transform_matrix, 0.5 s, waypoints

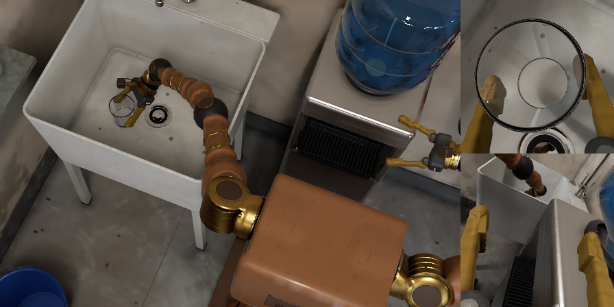R 363 -92 486, 0 98 -19, 98 3 18, 100. L 347 686 82, -48 44 -76, 67 74 0, 81. Camera -394 130 1877, 38 10 -92, 36 -93 5
right matrix: -0.178 0.984 0.003 0.363 0.185 0.031 0.982 -0.092 0.966 0.176 -0.188 0.486; gripper: 0.100
left matrix: -0.561 0.675 -0.480 0.347 0.512 0.738 0.440 0.686 0.651 0.001 -0.759 0.082; gripper: 0.081

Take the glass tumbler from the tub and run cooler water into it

right matrix: -0.178 0.984 0.003 0.363 0.184 0.031 0.982 -0.092 0.967 0.176 -0.187 0.486
left matrix: -0.721 0.299 -0.625 0.329 0.225 0.954 0.197 0.645 0.656 0.002 -0.755 0.117; gripper: 0.057
